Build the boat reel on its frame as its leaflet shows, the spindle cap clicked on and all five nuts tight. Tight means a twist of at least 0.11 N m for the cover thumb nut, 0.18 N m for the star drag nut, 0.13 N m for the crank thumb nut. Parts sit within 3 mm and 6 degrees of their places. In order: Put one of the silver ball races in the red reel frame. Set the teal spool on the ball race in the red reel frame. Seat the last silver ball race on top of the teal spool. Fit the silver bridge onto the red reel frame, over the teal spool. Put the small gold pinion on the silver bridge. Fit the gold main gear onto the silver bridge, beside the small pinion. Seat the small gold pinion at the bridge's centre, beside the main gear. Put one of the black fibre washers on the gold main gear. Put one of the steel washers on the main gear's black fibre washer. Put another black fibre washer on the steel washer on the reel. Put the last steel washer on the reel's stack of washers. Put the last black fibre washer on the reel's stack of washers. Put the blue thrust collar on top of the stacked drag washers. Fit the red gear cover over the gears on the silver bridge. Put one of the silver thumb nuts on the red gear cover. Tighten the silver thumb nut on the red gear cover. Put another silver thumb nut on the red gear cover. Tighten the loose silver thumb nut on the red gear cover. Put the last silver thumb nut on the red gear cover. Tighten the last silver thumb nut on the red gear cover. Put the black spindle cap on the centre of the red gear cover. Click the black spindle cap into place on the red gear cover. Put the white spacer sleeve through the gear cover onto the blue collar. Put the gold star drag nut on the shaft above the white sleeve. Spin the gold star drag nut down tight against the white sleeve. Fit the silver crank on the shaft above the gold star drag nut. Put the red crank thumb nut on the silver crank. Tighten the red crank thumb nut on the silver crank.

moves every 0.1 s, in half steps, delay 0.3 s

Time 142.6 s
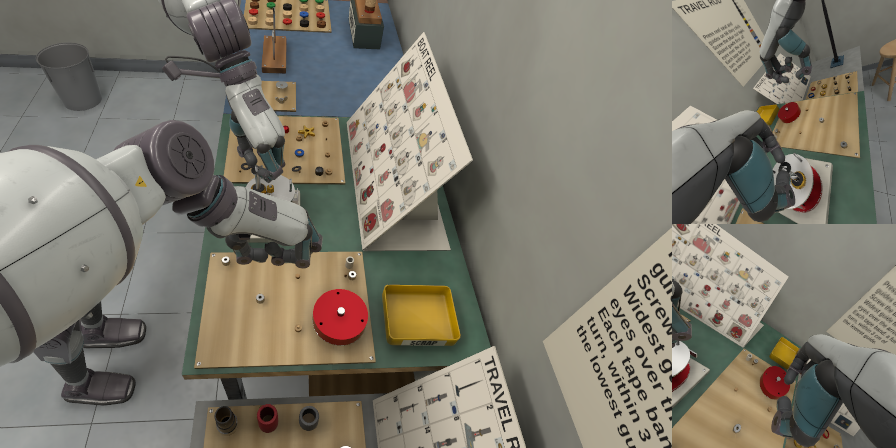C551 R488640342500600500600500507012t524535633i526581635m509554593e409553241 L475647397500600500430500572006t524462634i526425636m509445584e405590518

L500502504
L502502504
L504502502
L504502500
L502502498
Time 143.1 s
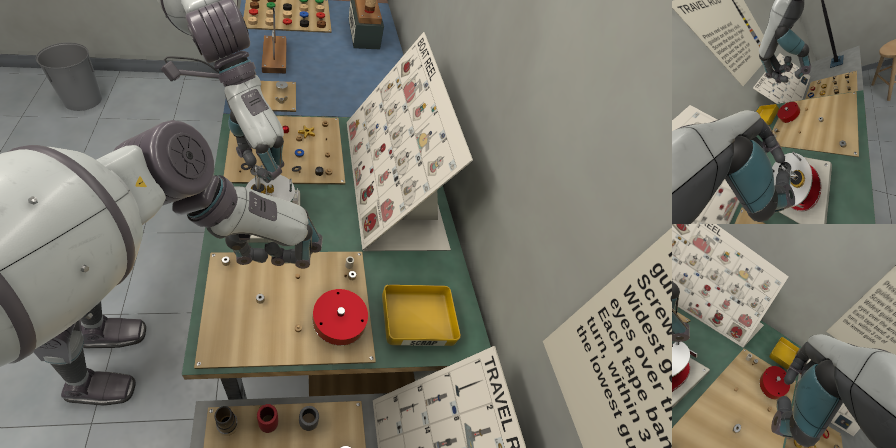C551 R488640342500600500600500507012t524535633i526581635m509554593e409553241 L475647397500600500430500572006t524462634i526425636m509445584e404590519

L500502496
L498502496
L496500498
L496500500
L498502502
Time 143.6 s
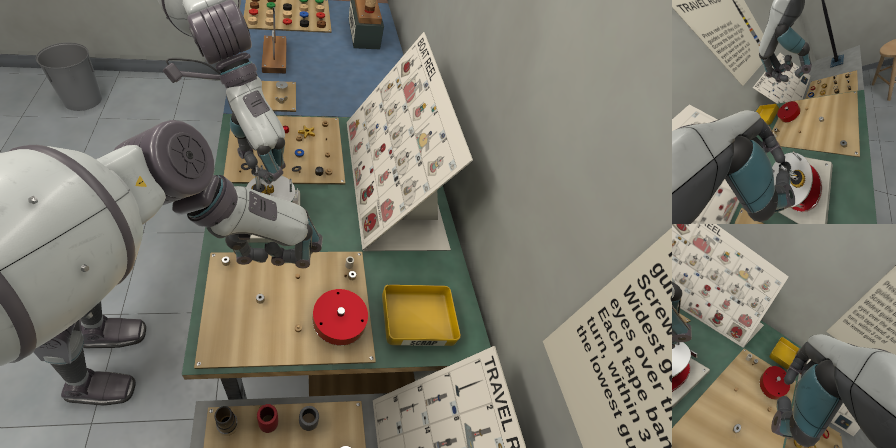C551 R488640342500600500600500507012t524535633i526581635m509554593e409553241 L475648397500600500430500572006t524462634i526425636m509445584e405591518

L500502504
L502502504
L504502502
L504502500
L500504498
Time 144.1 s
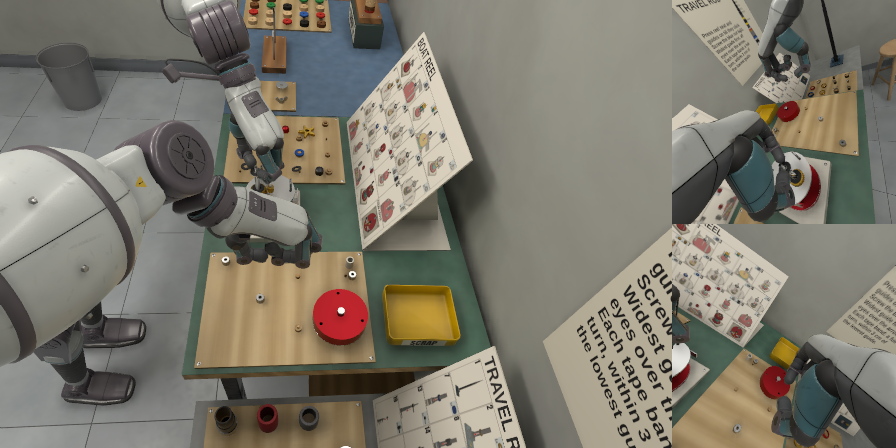C551 R488640342500600500600500507012t524535633i526581635m509554593e409553241 L475648397500600500430500572006t524462634i526425636m509445584e404591518

L498506498
L498514498
L500522500
L500532500
L500536500
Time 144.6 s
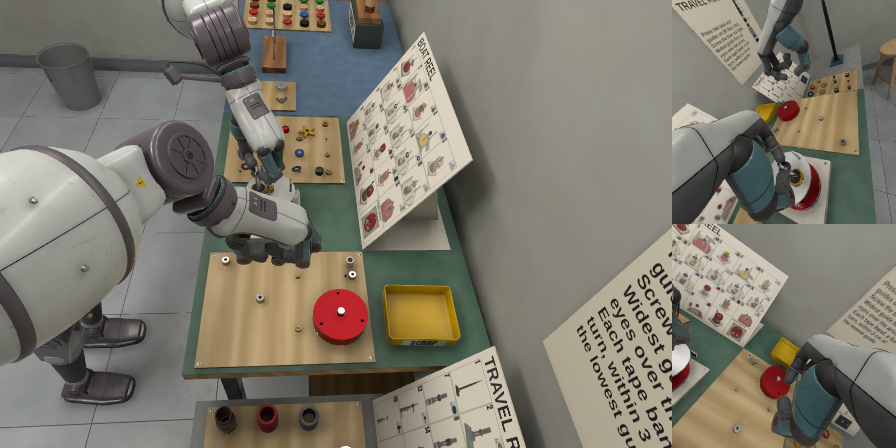C551 R488640342500600500600500507012t524535633i526581635m509554593e409553241 L475649397500600500430500572006t524462634i526425636m509445584e404591518

L498534500500500498500e496508498
L500524500e498504500
L500510500e498502500
Le498502498
hold
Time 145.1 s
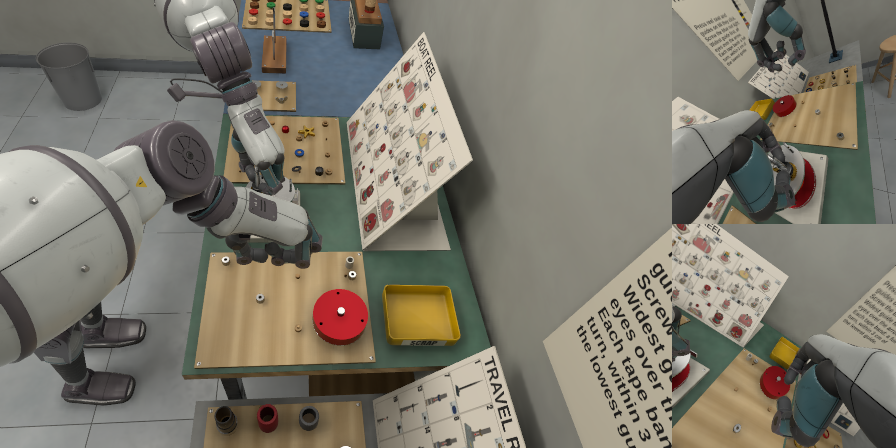C551 R488640342500600500600500507012t524535633i526581635m509554593e409553241 L475658397500600500430500572006t524462634i526425636m509445584e403594517

hold
Lt500498499i500502498m500500501
Lt500499500i500501500m500500501
Lt500501500i500499500m500500499
Lm500500499
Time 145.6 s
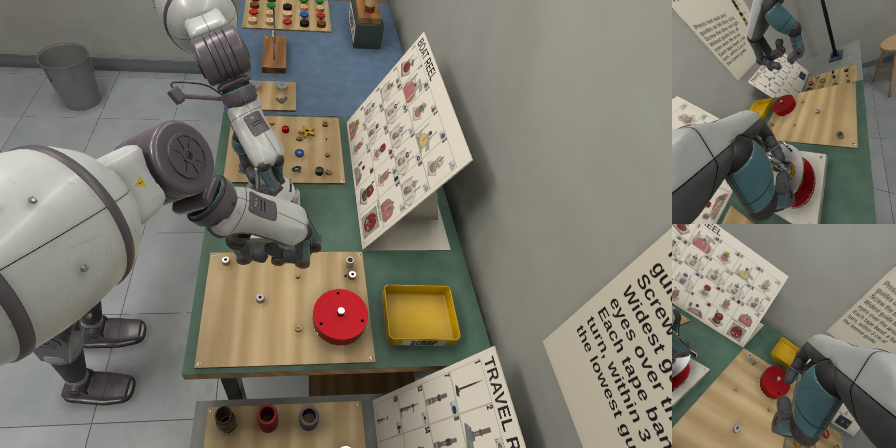C551 R488640342500600500600500507012t524535633i526581635m509554593e409553241 L475658397500600500430500572006t524462634i526425636m509445584e403594517

Lt500502500i500498500
Lt500504500i499495500m500500503
Lm500500506
Lt500501499i499496499m500500507
L500498500t501500500m500500505
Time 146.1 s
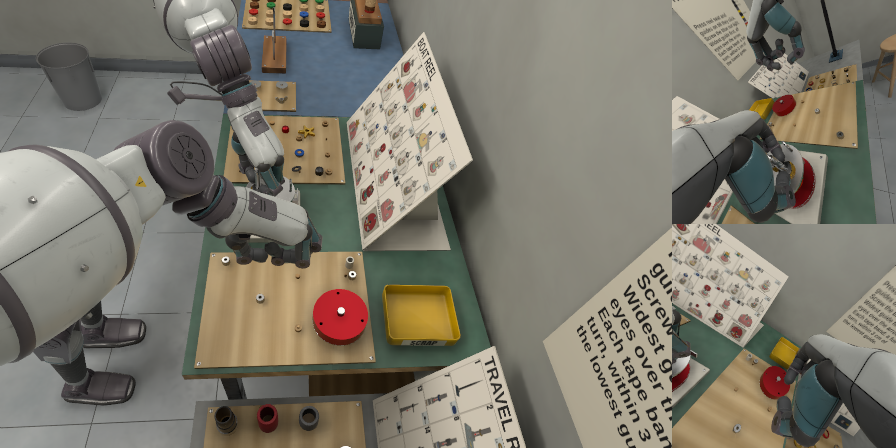C551 R488640342500600500600500507012t524535633i526581635m509554593e409553241 L475658397500600500430500572008t524463634i526424636m509445584e403594517

L500486500m500500503
L500472500
L502452500m500500501
L502436500
L500426500500498502500
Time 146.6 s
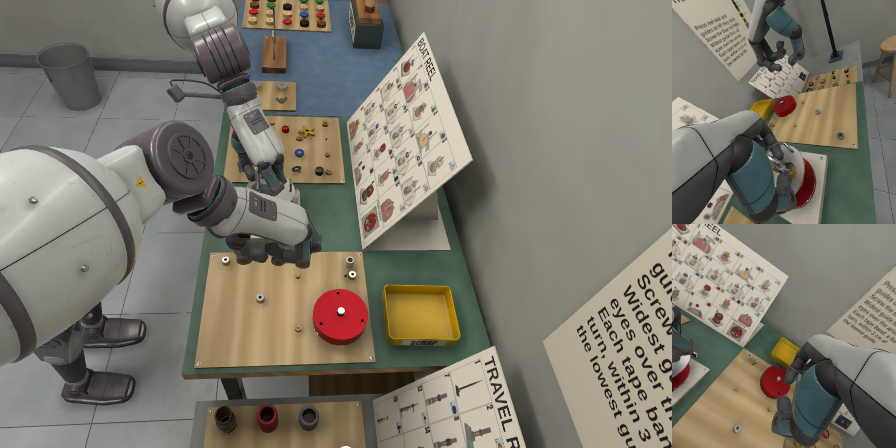C551 R488640342500600500600500507012t524535633i526581635m509554593e409553241 L475656397500600500430500572012t524465633i526419635m509446592e403594517

L498428506500496502500t500502500i500498500
L486440532500492500500
L475458562500490500500e464468552
L467490586500488502500e441472567
L465518592500488502500e429484565
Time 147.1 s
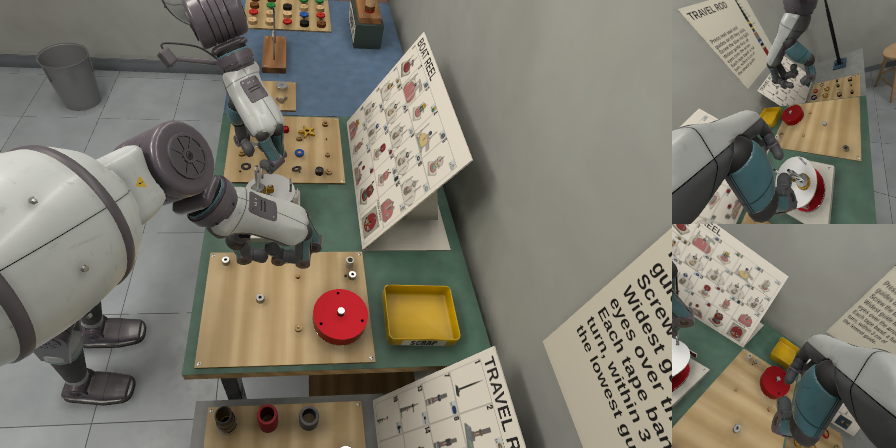C551 R488640342500600500600500507012t524535633i526581635m509554593e409553241 L475639398500600500429500570014t524466633i526418635m509446592e405588519

L469552578500488500500e430502549
L477582560500488500500
L480594550500488500500
L480594550502490500500
L480590550502490500500
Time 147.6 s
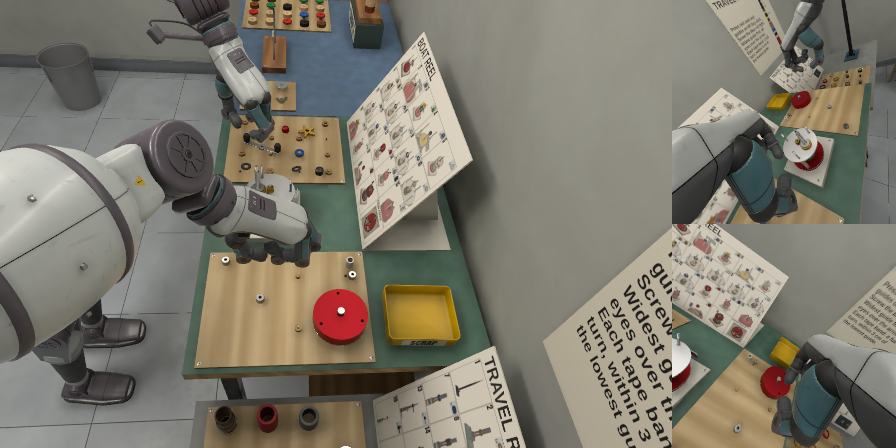C551 R488640342500600500600500507012t524535633i526581635m509554593e409553241 L467643419500600500421500562015t524467634i526417635m509446593e390583534

L480586546500490500500
L482572540500490500500e466512510
L486556530500492500500
L494536520
L494526512
